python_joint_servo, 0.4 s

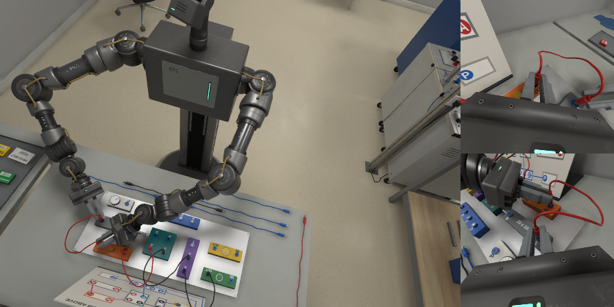R joints 69 51 -106 98 0 -5 -109, 601 -198 894, 56 66 -51, 77 -64 1, 12. L joints 71 0 -108 58 -2 -12 -91, 693 -142 892, 57 -67 -48, -76 -65 1, 12. Torso joints 780. Base. Camera 885 224 1986, -56 0 -83, -24 96 16
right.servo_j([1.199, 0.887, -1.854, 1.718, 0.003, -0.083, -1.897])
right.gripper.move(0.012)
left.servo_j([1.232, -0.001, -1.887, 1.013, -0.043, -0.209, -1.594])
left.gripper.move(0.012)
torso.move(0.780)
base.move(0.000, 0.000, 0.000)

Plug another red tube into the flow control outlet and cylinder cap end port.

right.servo_j([1.185, 0.876, -1.856, 1.696, 0.010, -0.074, -1.901])
right.gripper.move(0.000)
left.servo_j([1.214, -0.015, -1.892, 0.976, -0.035, -0.188, -1.600])
left.gripper.move(0.000)
